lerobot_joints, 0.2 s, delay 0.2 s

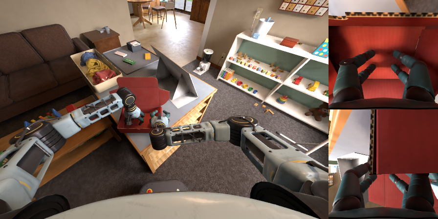R joints 56 17 -98 106 -6 -91 9, 487 2 894, 86 -4 -51, 5 100 1, 36, tips 18 -21 131, 19 31 132, -19 22 131, -19 -23 131. L joints 56 35 -73 90 63 -86 -42, 485 152 837, 1 0 -100, 5 100 0, 36, tips 18 27 130, 19 -25 130, -19 -26 131, -19 27 131. Torso joints 721. Base. Head -3 53. Camera 125 -3 1418, 61 -3 -80, -5 -100 0
{"right_j1.pos": 55.6, "right_j2.pos": 17.4, "right_j3.pos": -97.6, "right_j4.pos": 106.1, "right_j5.pos": -6.0, "right_j6.pos": -91.3, "right_j7.pos": 9.3, "right_grip.pos": 32, "right_thumb_x.pos": 18.2, "right_thumb_y.pos": -21.0, "right_thumb_z.pos": 131.3, "right_index_x.pos": 18.6, "right_index_y.pos": 31.4, "right_index_z.pos": 131.7, "right_middle_x.pos": -18.6, "right_middle_y.pos": 21.5, "right_middle_z.pos": 131.1, "right_ring_x.pos": -18.6, "right_ring_y.pos": -22.7, "right_ring_z.pos": 130.8, "left_j1.pos": 56.3, "left_j2.pos": 35.3, "left_j3.pos": -72.6, "left_j4.pos": 90.0, "left_j5.pos": 62.6, "left_j6.pos": -86.4, "left_j7.pos": -41.7, "left_grip.pos": 32, "left_thumb_x.pos": 18.4, "left_thumb_y.pos": 27.3, "left_thumb_z.pos": 130.4, "left_index_x.pos": 18.6, "left_index_y.pos": -24.7, "left_index_z.pos": 130.3, "left_middle_x.pos": -18.6, "left_middle_y.pos": -25.5, "left_middle_z.pos": 130.6, "left_ring_x.pos": -18.6, "left_ring_y.pos": 26.6, "left_ring_z.pos": 130.6, "t1.pos": 721.3, "forward.pos": 0.0, "left.pos": 0.0, "turn_left.pos": 0.0, "pan.pos": -2.9, "tilt.pos": 52.6}

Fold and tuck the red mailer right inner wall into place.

{"right_j1.pos": 55.7, "right_j2.pos": 17.7, "right_j3.pos": -97.6, "right_j4.pos": 106.1, "right_j5.pos": -5.9, "right_j6.pos": -91.2, "right_j7.pos": 9.2, "right_grip.pos": 26, "right_thumb_x.pos": 18.1, "right_thumb_y.pos": -12.7, "right_thumb_z.pos": 131.2, "right_index_x.pos": 18.6, "right_index_y.pos": 31.6, "right_index_z.pos": 130.6, "right_middle_x.pos": -18.6, "right_middle_y.pos": 13.5, "right_middle_z.pos": 131.1, "right_ring_x.pos": -18.6, "right_ring_y.pos": -16.3, "right_ring_z.pos": 130.8, "left_j1.pos": 55.7, "left_j2.pos": 35.2, "left_j3.pos": -73.0, "left_j4.pos": 89.4, "left_j5.pos": 62.2, "left_j6.pos": -85.5, "left_j7.pos": -41.9, "left_grip.pos": 34, "left_thumb_x.pos": 18.4, "left_thumb_y.pos": 27.0, "left_thumb_z.pos": 130.8, "left_index_x.pos": 18.6, "left_index_y.pos": -26.9, "left_index_z.pos": 131.3, "left_middle_x.pos": -18.6, "left_middle_y.pos": -26.1, "left_middle_z.pos": 131.1, "left_ring_x.pos": -18.6, "left_ring_y.pos": 26.3, "left_ring_z.pos": 130.6, "t1.pos": 720.6, "forward.pos": 0.0, "left.pos": 0.1, "turn_left.pos": 0.0, "pan.pos": -2.8, "tilt.pos": 52.6}
